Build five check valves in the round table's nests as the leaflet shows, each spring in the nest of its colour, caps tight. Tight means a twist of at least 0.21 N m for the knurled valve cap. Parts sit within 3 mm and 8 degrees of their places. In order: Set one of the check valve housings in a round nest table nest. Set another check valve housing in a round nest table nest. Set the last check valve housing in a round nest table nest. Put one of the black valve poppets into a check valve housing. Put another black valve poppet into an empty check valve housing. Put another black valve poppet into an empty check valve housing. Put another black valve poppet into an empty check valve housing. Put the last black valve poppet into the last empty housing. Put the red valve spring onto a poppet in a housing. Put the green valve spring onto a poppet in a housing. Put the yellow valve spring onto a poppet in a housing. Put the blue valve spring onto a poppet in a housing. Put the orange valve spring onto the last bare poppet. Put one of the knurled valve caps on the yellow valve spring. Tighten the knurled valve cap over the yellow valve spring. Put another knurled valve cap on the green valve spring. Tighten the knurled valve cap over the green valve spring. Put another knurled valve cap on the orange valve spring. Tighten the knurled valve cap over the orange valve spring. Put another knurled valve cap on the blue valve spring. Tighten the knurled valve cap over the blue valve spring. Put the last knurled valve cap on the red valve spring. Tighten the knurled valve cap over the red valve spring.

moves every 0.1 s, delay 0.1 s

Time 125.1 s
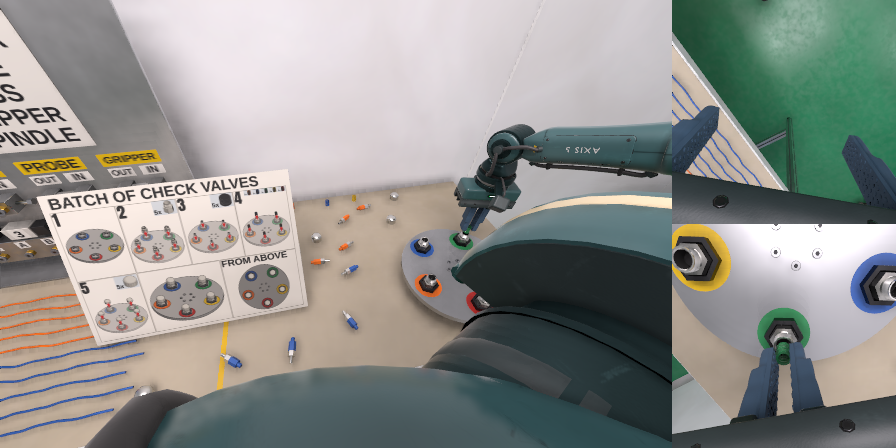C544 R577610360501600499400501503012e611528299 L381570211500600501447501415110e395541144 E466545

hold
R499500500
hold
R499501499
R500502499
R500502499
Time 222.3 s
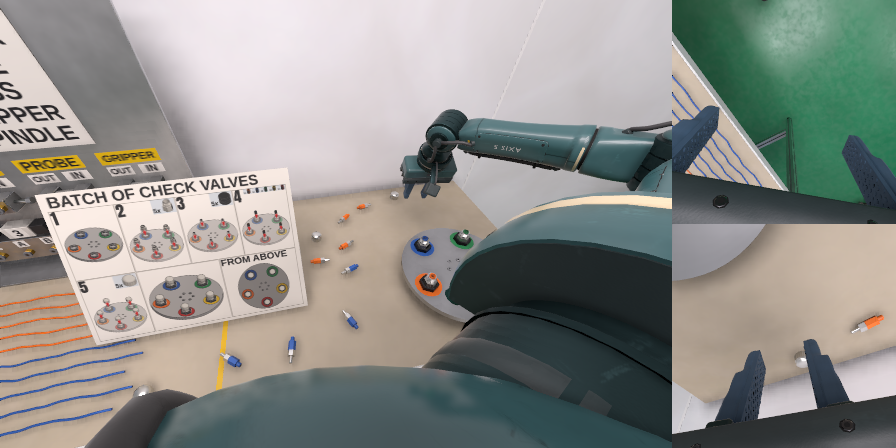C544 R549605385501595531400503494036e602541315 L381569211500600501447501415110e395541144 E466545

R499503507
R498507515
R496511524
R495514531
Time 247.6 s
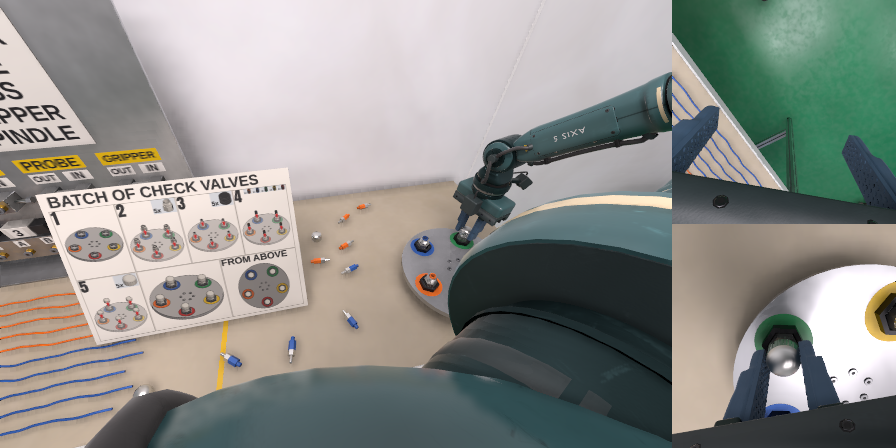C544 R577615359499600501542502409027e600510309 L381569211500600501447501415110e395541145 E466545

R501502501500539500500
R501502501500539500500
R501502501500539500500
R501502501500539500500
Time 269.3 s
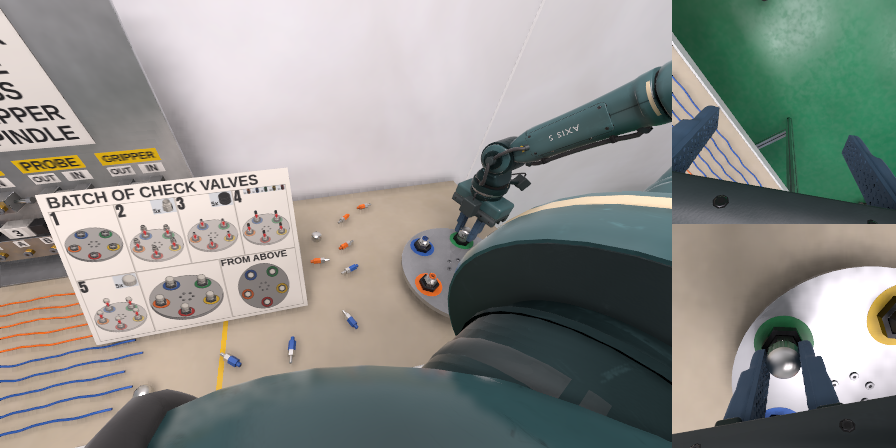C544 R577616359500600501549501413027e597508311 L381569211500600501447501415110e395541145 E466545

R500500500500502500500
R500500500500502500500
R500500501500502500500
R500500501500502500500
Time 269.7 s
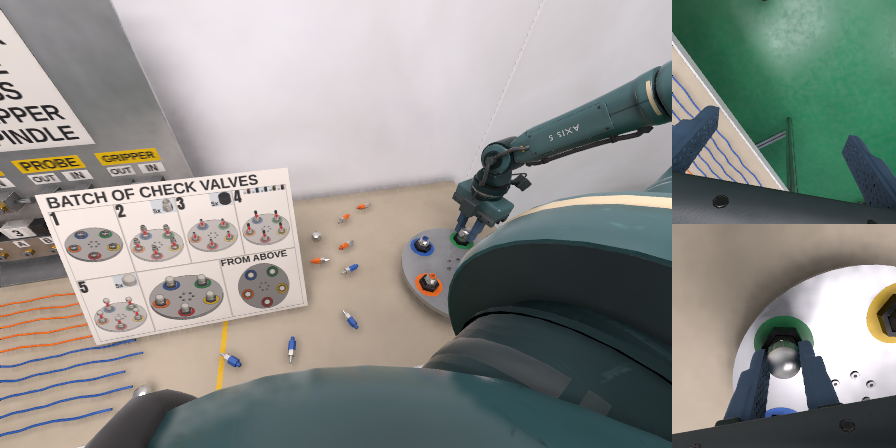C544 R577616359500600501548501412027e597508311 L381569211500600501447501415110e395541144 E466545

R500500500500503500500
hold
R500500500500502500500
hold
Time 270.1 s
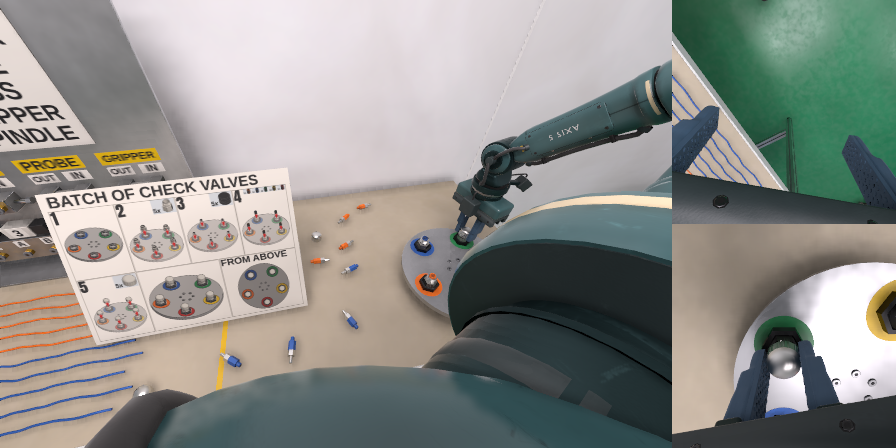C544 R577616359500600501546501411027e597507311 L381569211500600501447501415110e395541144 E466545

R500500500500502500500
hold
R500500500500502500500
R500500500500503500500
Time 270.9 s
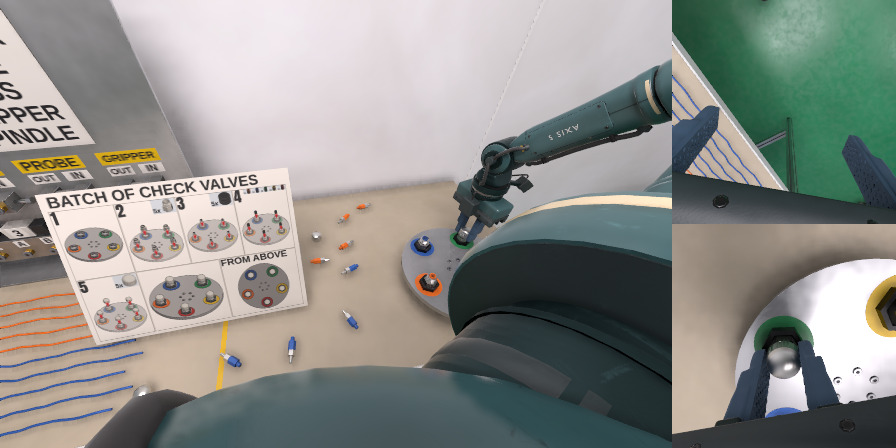C544 R577616359500600501542501409027e597507311 L381569211500600501447501415110e395541144 E466545

R500500500500502500500
R500500500500503500500
hold
R500500500500502500500
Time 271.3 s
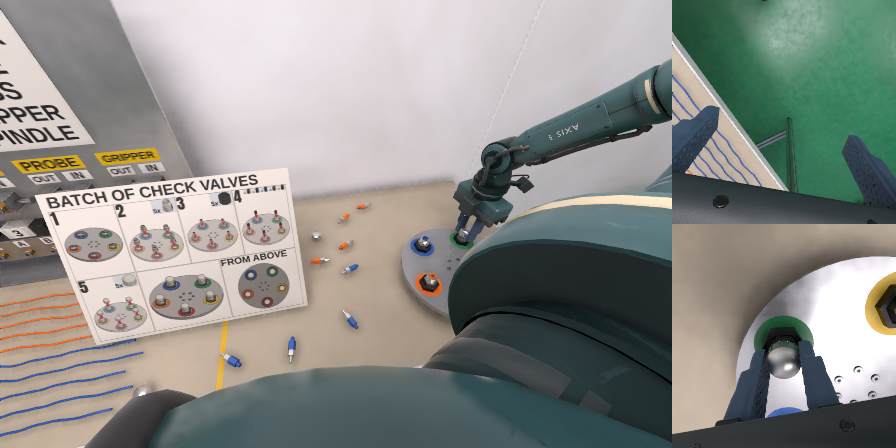C544 R577616359500600501540501408027e596507311 L381569211500600501447501415110e395541144 E466545

R500500500500502500500
R500500500500502500500
R500500500500503500500
R500500500500500500500
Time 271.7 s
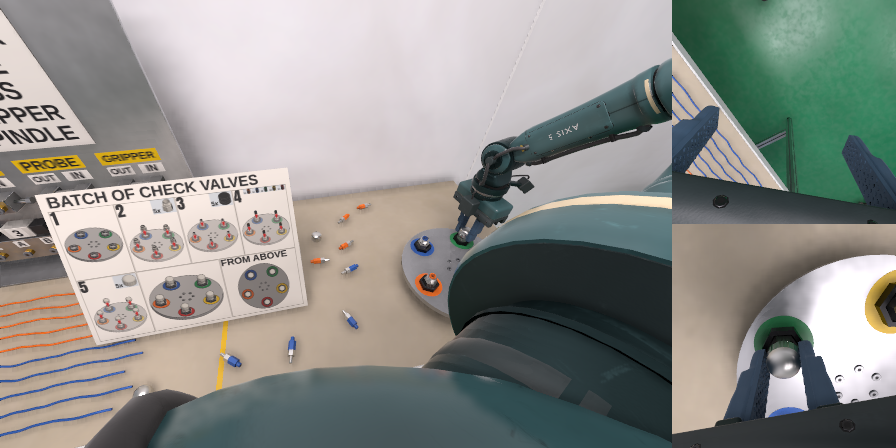C544 R577616359500600501539501408027e596507312 L381569211500600501447501415110e395541144 E466545

hold
hold
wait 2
R500500500500501500500
R500500500500503500500
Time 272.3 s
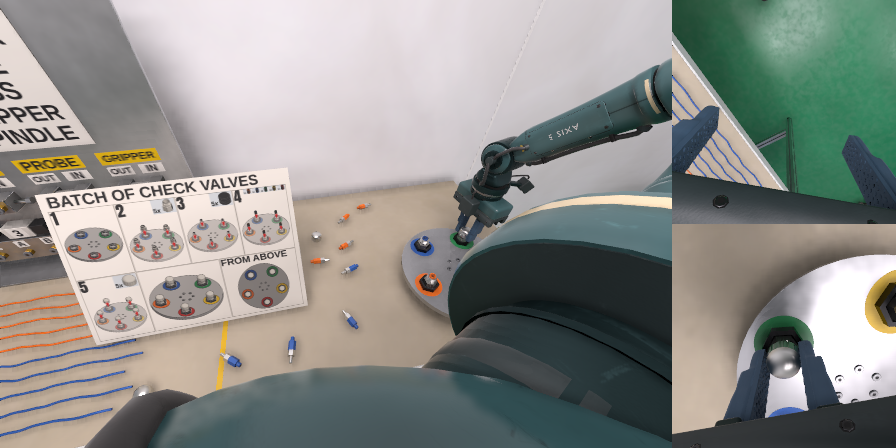C544 R577616359500600501539501408027e596507312 L381569211500600501447501415110e395541144 E466545

R500500500500504500500
R500500500500505500500
R500500500500500500500
hold
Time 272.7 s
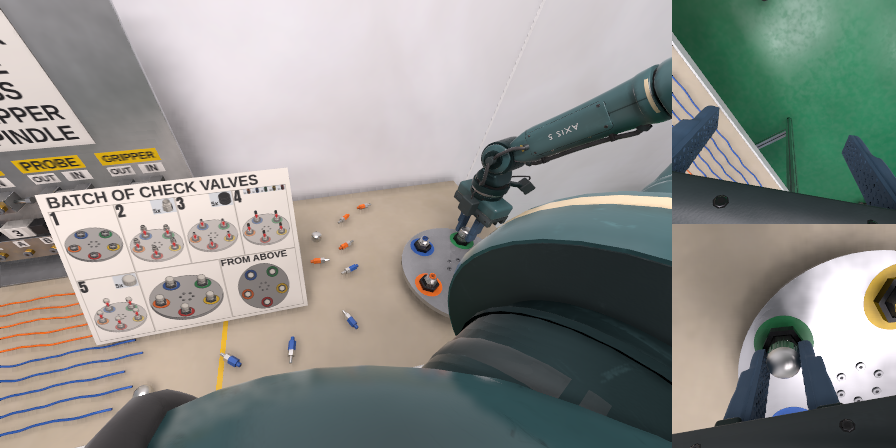C544 R577616359500600502535501406027e596507312 L381569211500600501447501415110e395541144 E466545

hold
hold
hold
R500500500500500500519
hold
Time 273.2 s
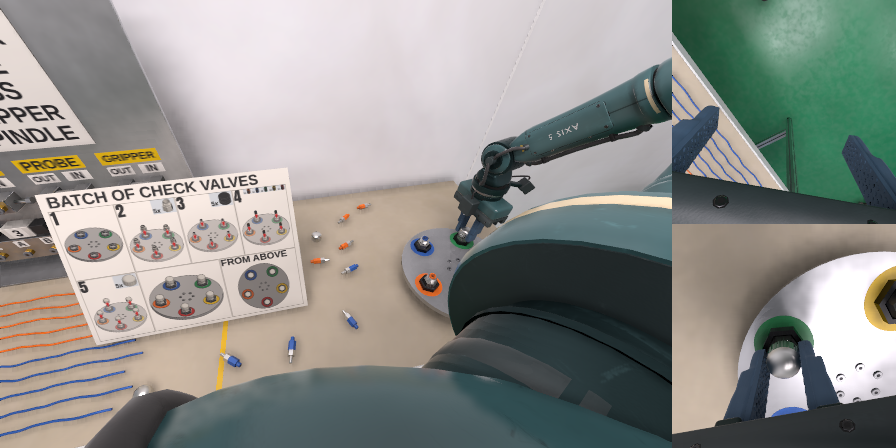C544 R577616359500600502537501407027e596507312 L381569211500600501447501415110e395541144 E466545

hold
hold
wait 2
Re503502498
Re509508494
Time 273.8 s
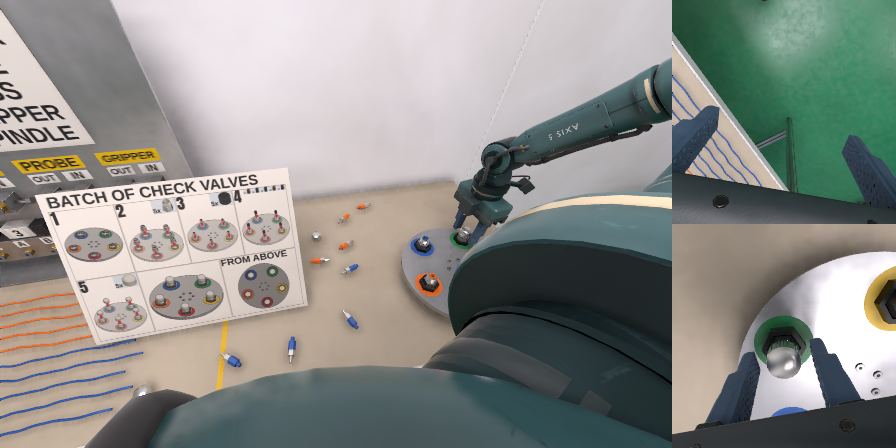C544 R577616359500600502536501407046e596507312 L381569211500600501447501415110e395541144 E466545

Re514514491
Re514516491
Re513515491
Re512515492
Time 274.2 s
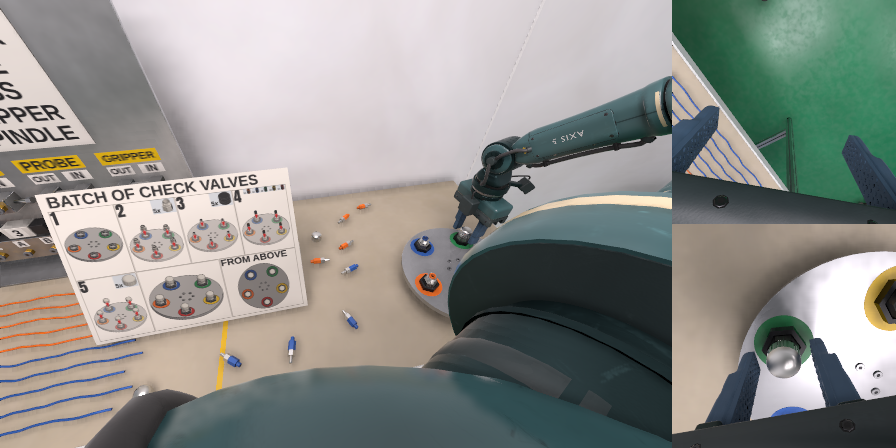C544 R577616359500600502537501407046e601512308 L381569211500600501447501415110e395541144 E466545

Re510515493
Re509515493
Re508514493
Re507513494
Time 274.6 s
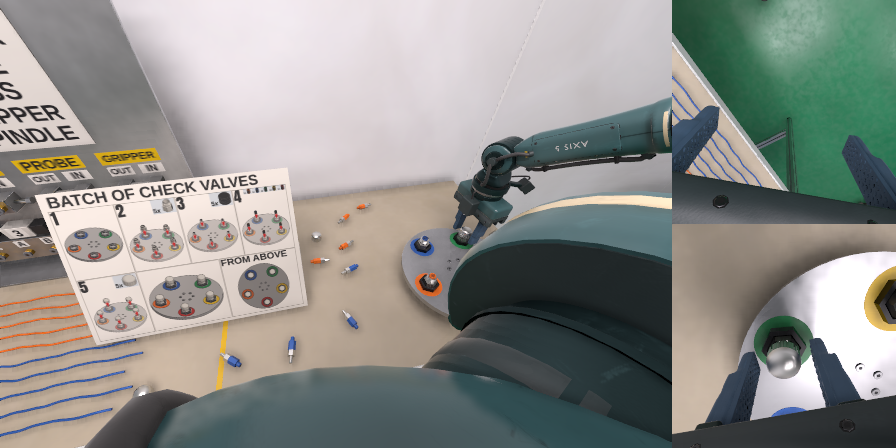C544 R577616359500600502536501407046e606519305 L381569211500600501447501415110e395541144 E466545

Re507513495
Re506512495
Re505512495
Re505512495
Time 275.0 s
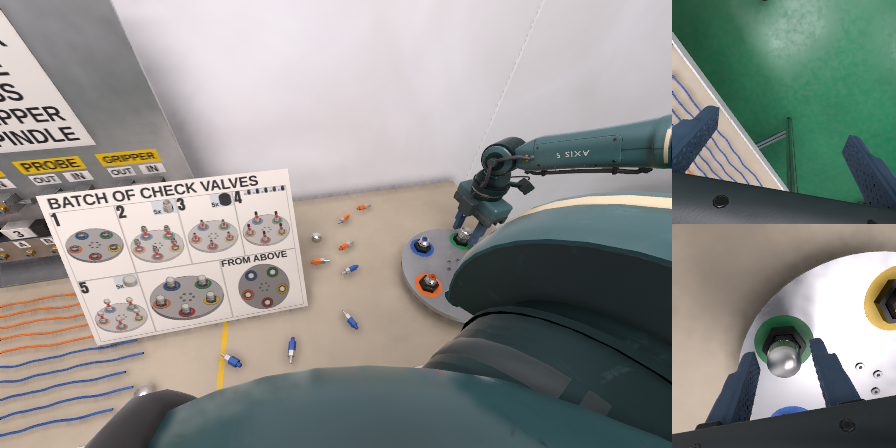C544 R577616359500600502536502407046e609524303 L381570211500600501447501415110e395542144 E466545

Re504511496
Re503511497
hold
hold
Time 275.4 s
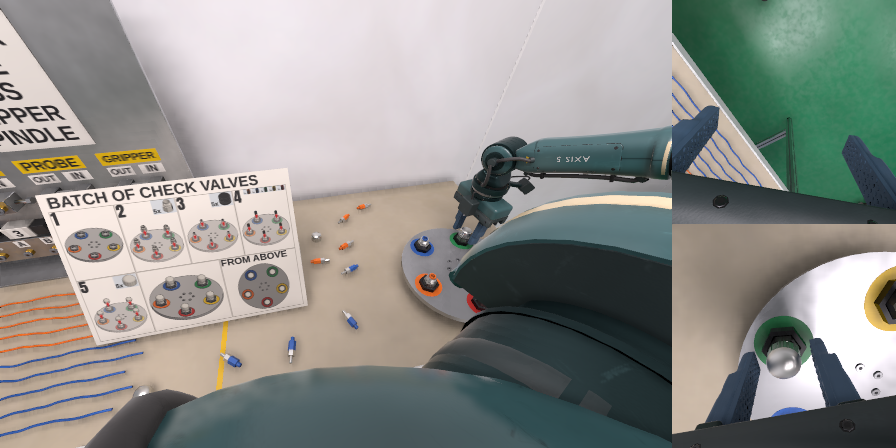C544 R577616359500600501536501407046e610529301 L381569211500600501447501415110e395541144 E466545

hold
R500496500e502502497
R500491500
R500486500
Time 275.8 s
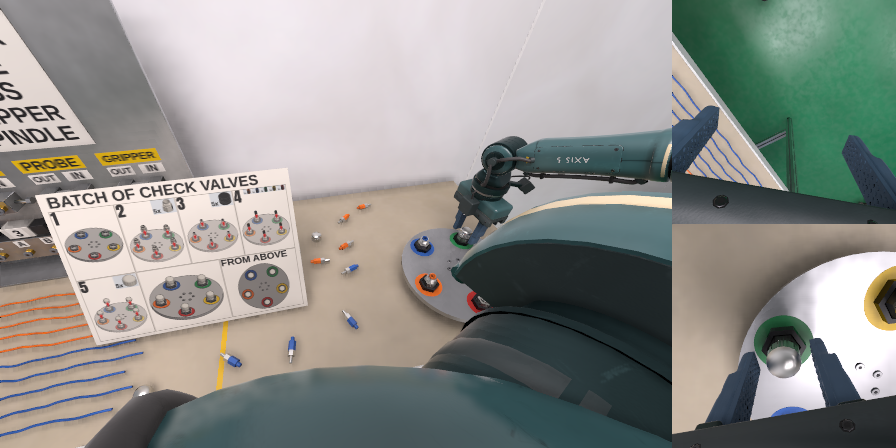C544 R577615359500600501536501407046e611530300 L381569211500600501447501415110e395541144 E466545

R499482499
R497481500
R494483501500499500490
R489488502500495500500
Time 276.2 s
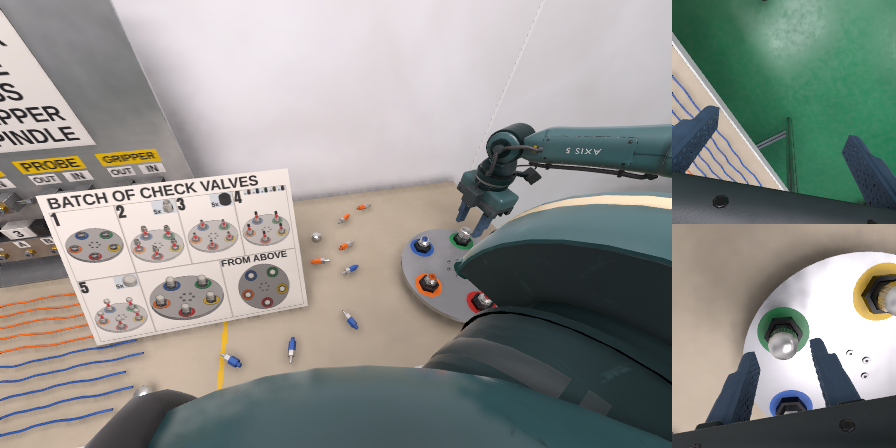C544 R576608359500600502536501407046e612529298 L381570211500600501447501415110e395541144 E466545

R484492503500490500500
R478496504500486500500
R474499505500485500500
R472501506500485500500
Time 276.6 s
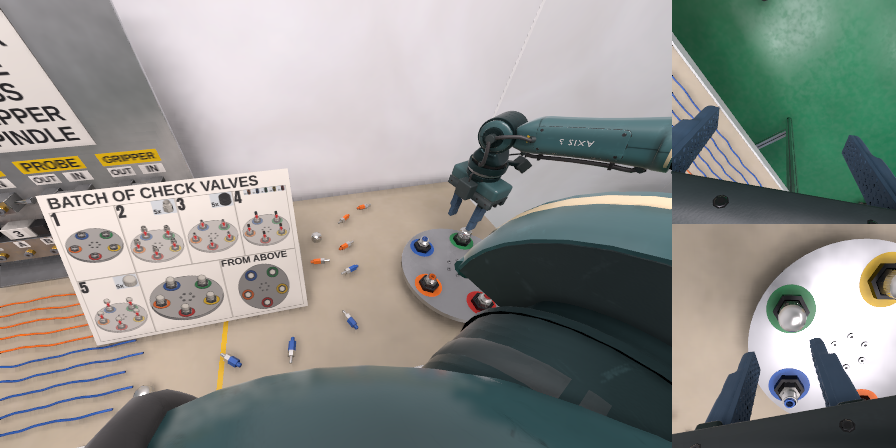C544 R570604360500600502549501413046e611530301 L381570211500600501447501415110e395541144 E466545

R471501506499485500500
R470500506500485500500
R471500505500485500500
R471499505500485500500
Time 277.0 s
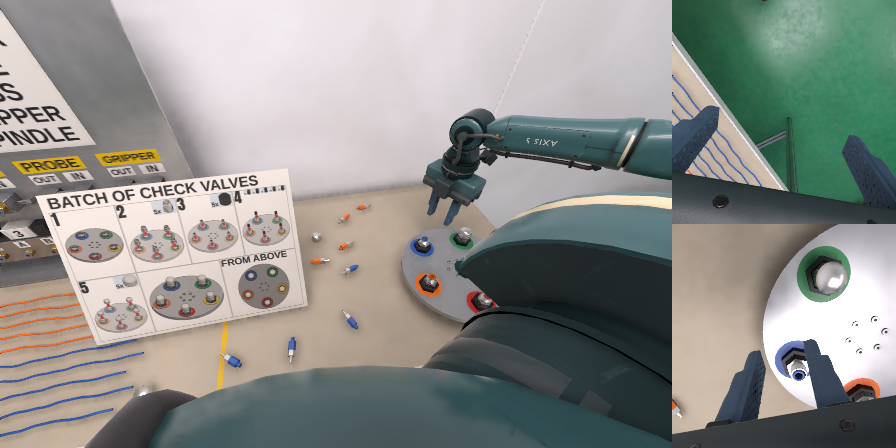C544 R557605363500600501567501426036e607535309 L381570211500600501447501415110e395541144 E466545

R472500505500486500500
R472500505500486500500
R471500505500485501500
R471500505500484501500
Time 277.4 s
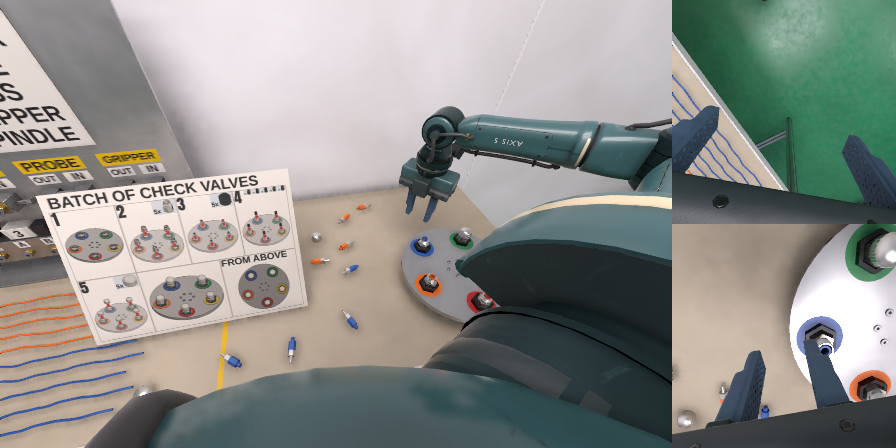C544 R545604365500600501582501442036e601541316 L381570211500600501447501415110e395541144 E466545

R471500506500485500500
R471500506500485500500
R471500505500485500500
R470501505500485500500
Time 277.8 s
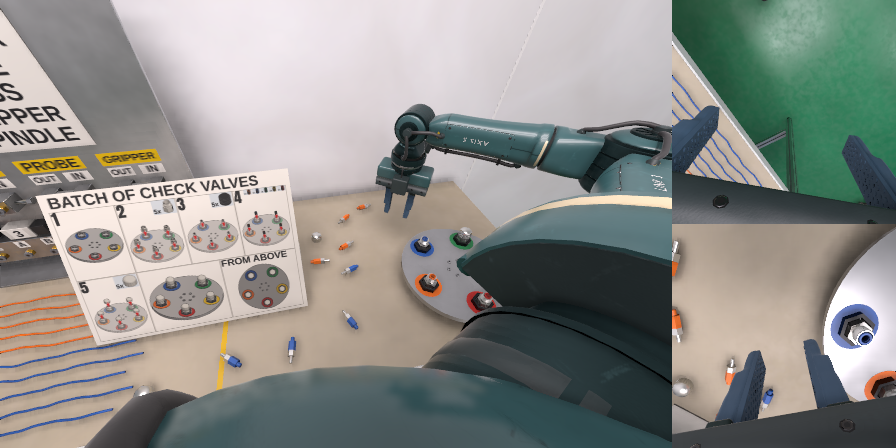C544 R532604367499600500593501463036e593546324 L381570211500600501447501415110e395541144 E466545

R469501505500485500500
R468504505500486500500
R469507504501487500500
R468512503501490501500
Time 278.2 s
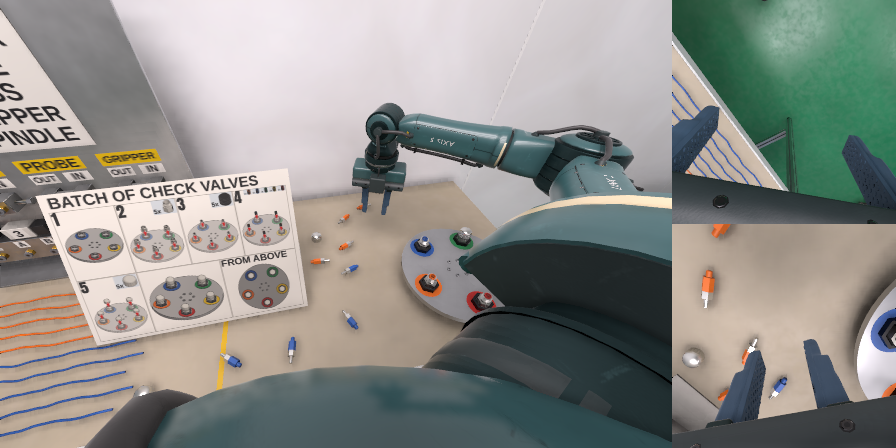C544 R519605369499600500599501484036e583551331 L381570211500600501447501415110e395541144 E466545

R468515503500493500500
R466518502500493500500
R465519502500493500500
R465520501500494500500
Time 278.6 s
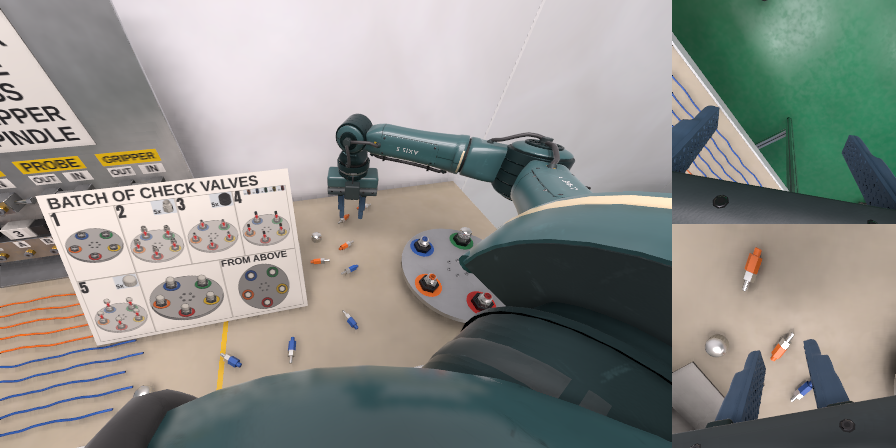C544 R505611371499600500600501498036e571556336 L381570211500600501447501415110e395541144 E466545

R467518502501494500500e471508507
R473515500501496501500e476505505
R479512498500498501500e482506503
R484511496
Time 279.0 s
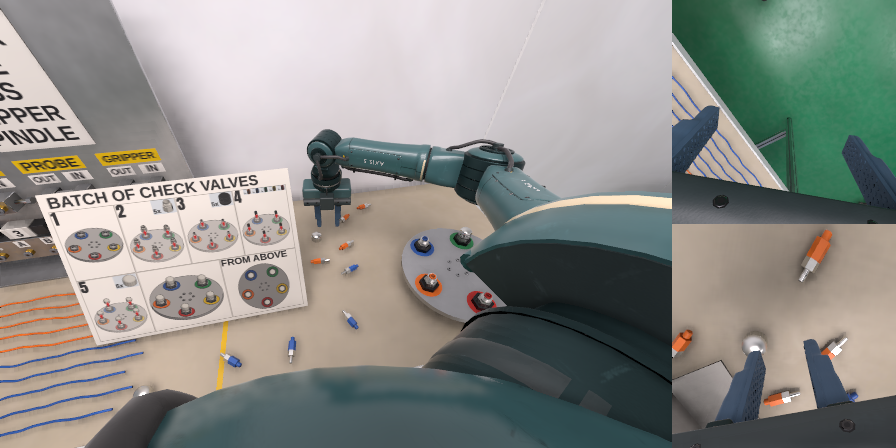C544 R491619371499600500600501506036e558560339 L381569211500600501447501415110e395541144 E466545

R486510496
R489507496
R493505497
R497502498
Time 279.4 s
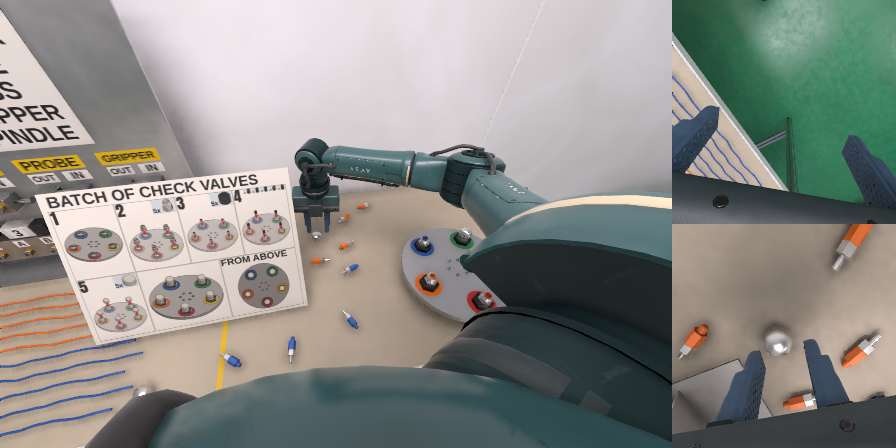C544 R484623369499600500600501507036e553562340 L381569211500600501447501415110e395541144 E466545

hold
hold
hold
R500501500
R500502501
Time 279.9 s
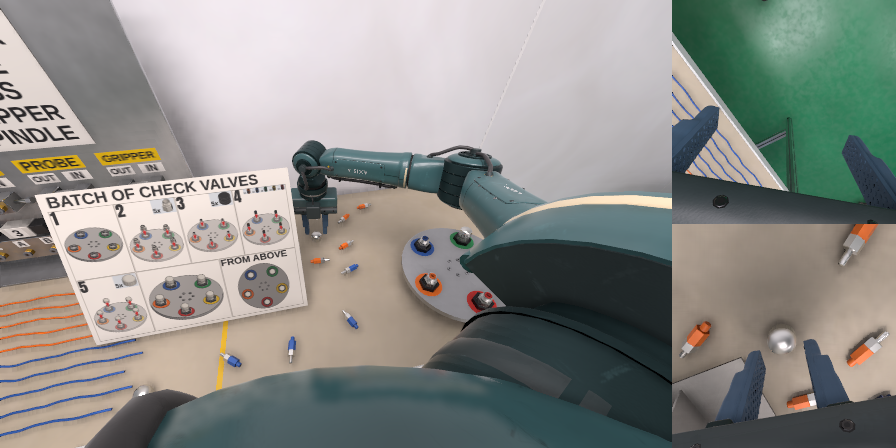C544 R484623369498600500600502507036e552562340 L381569211500600501447501415110e395541144 E466545

R500503501
R500504501
R499504501501499500500
R499504501
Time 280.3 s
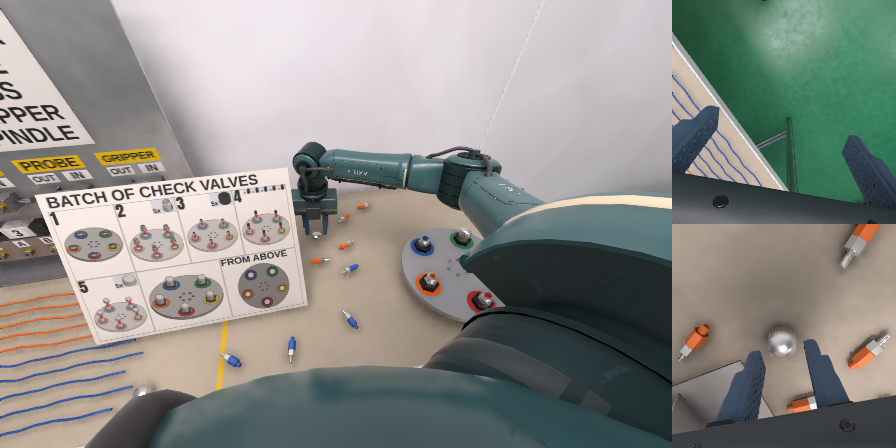C544 R484625369499600500600501507036e552563340 L381569211500600501447501415110e395541144 E466545

R500505501
R500505501
R500505501
R500505500
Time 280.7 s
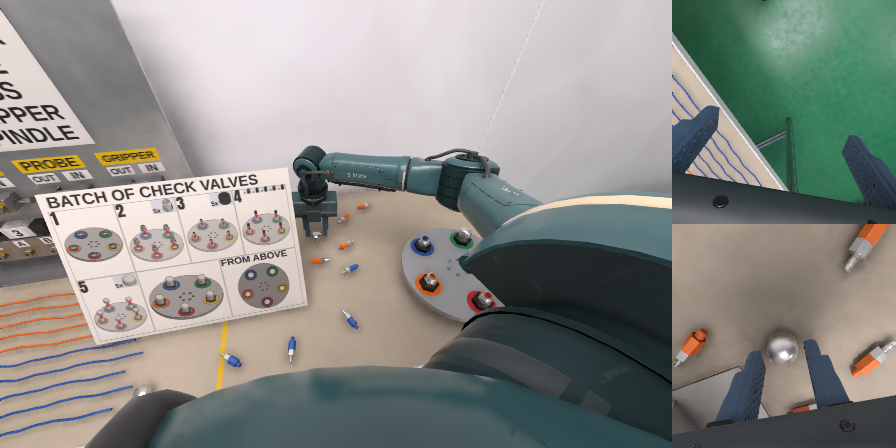C544 R484626370499600501600501508036e552564339 L381569211500600501447501415110e395541144 E466545

R500505500
R499504500
R500504500
R500505500
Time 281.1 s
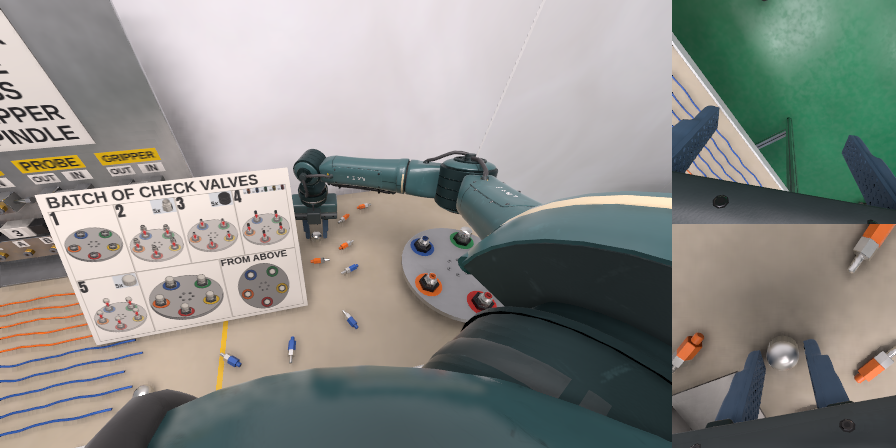C544 R483629370499600501600501508036e551564339 L381569211500600501447501415110e395541144 E466545

R500505500
R500504500
hold
hold
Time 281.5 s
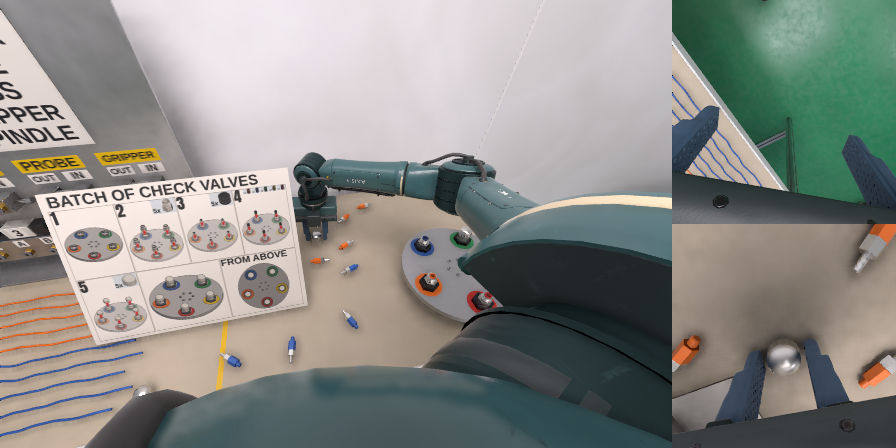C544 R483631370499600501600501508036e551565339 L381569211500600501447501415110e395541144 E466545

hold
R500500500500500500487
hold
hold
hold
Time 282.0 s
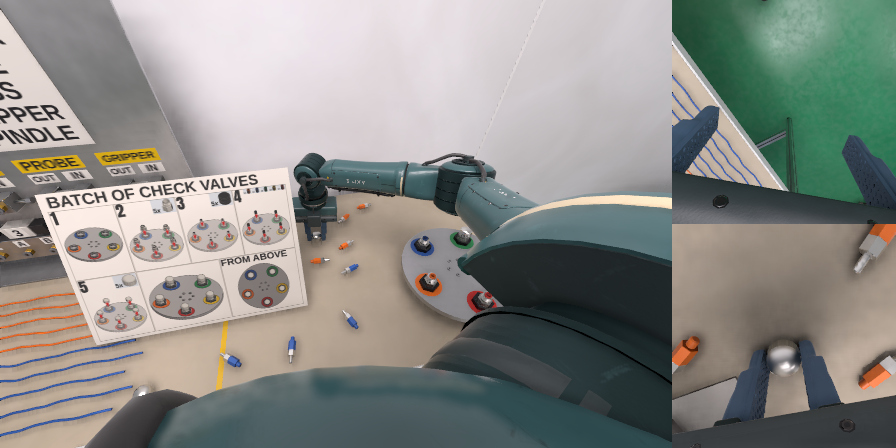C544 R483631370499600501600501508027e551565339 L381569211500600501447501415110e395541144 E466545

hold
R500500500500500500495
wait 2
R501496500
R502492500
R504486501
R506483501
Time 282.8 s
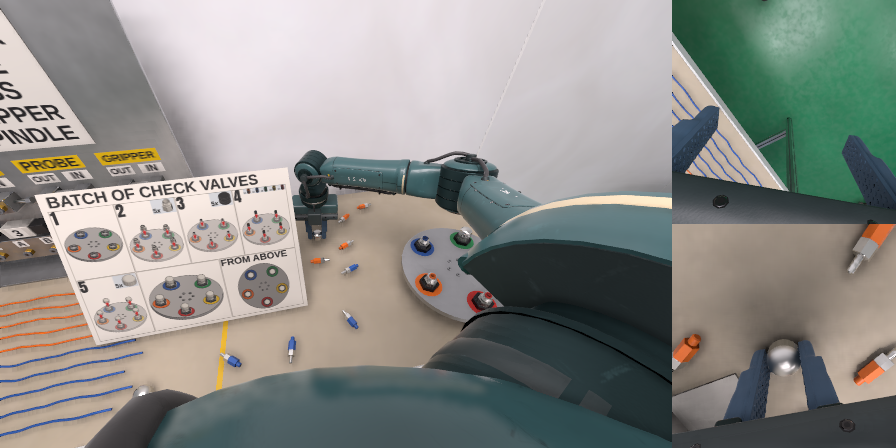C544 R484628370499600501600501508027e552564339 L381569211500600501447501415110e395541144 E466545

R510482501500495500500
R515482501500489500500
R519482501500485500500
R522481501499483500500
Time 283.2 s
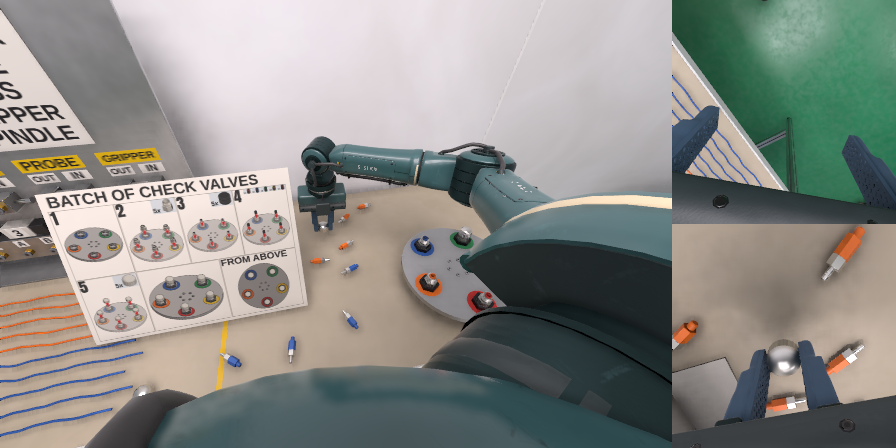C544 R488622370498600501599501516027e557561339 L381569211500600501447501415110e395541144 E466545

R522482501499483499500
R520483501500483499500
R517486498500482500500
R516489496500482500500
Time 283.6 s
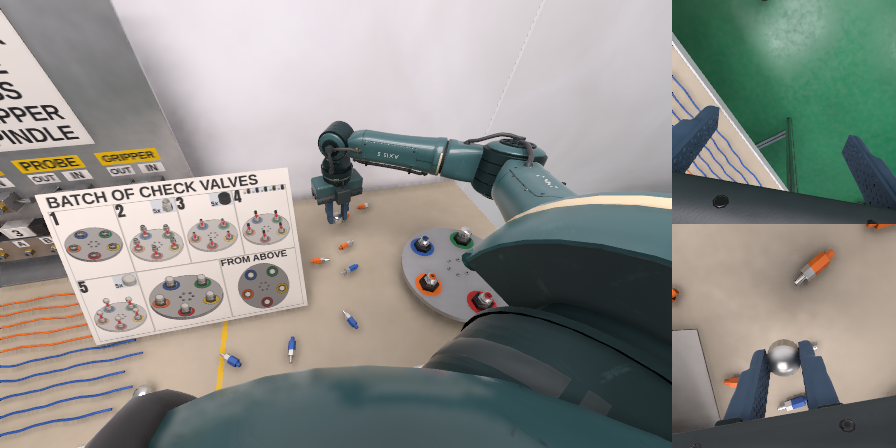C544 R499613371499600500590501544027e565556338 L381569211500600501447501415110e395541144 E466545

R514492493500483500500
R513493490500483500500
R512495488499482500500
R511496488499482500500
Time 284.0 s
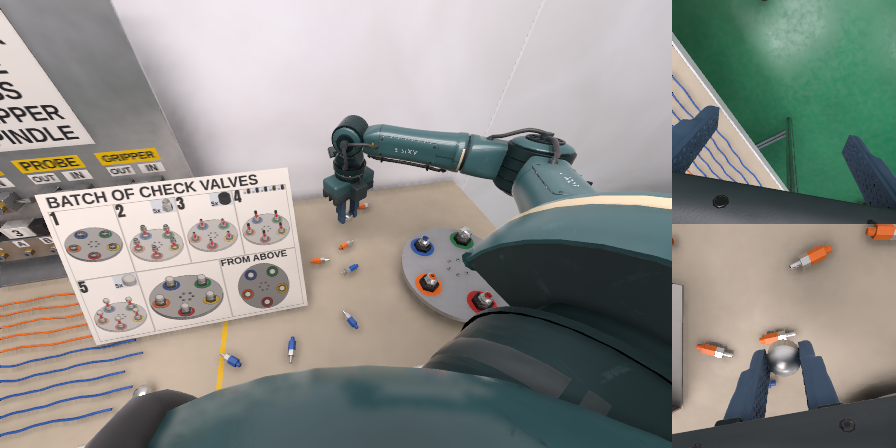C544 R505609367499600500575501566027e572554336 L381569211500600501447501415110e395541144 E466545

R509497488500483500500
R509498488500483500500
R509498489500483499500
R509498489500482499500
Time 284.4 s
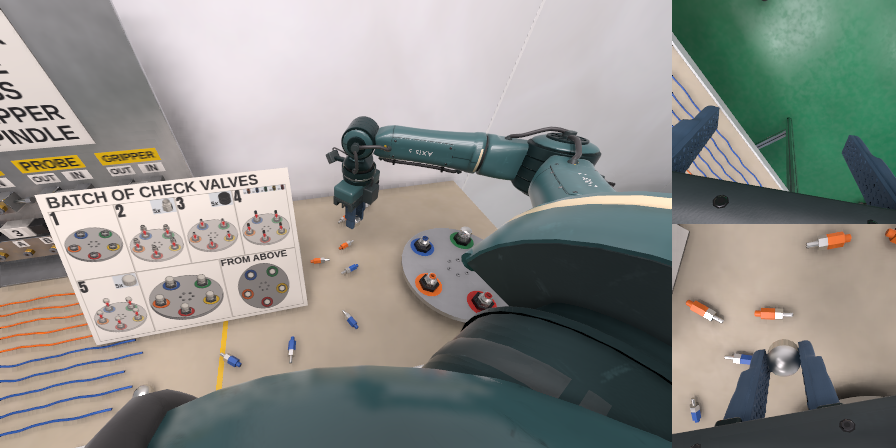C544 R509608362499600500555501584027e578552334 L381569211500600501447501415110e395541144 E466545

R509497488499482500500
R509497488499483500500
R509497488500483500500
R509498488500483500500
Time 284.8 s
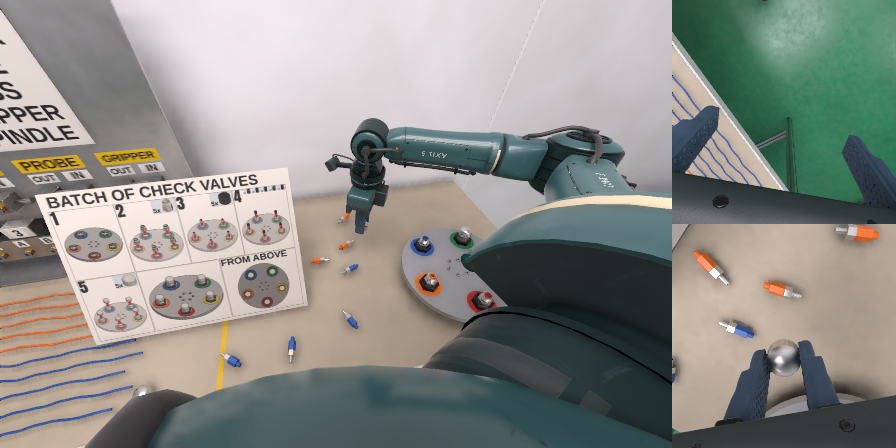C544 R513607357500600499531501595027e583550331 L381569211500600501447501415110e395541144 E466545

R509497488500482500500
R510497488500482500500
R510498487499483500500
R511498487499483500500
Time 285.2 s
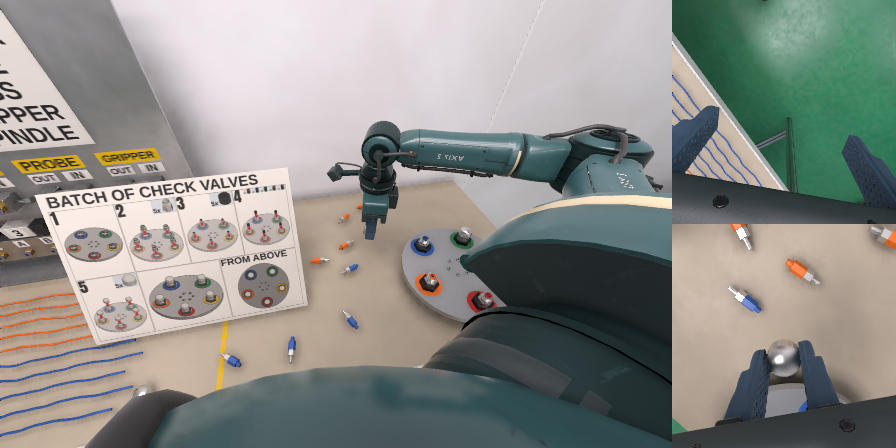C544 R517606352500600499504501600027e588548328 L381569211500600501447501415110e395541144 E466545

R512498488500483500500
R512499488500483500500
R513500488500482499500
R515500488500482499500
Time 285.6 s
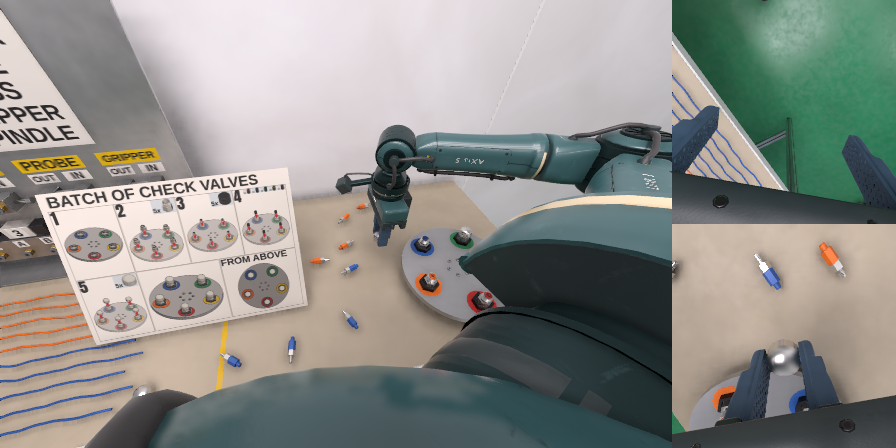C544 R522605346500600499478501598027e593546324 L381569211500600501447501415110e395541144 E466545

R516500488500483500500
R517500487499483500500
R519501486499482500500
R518501486500483500500
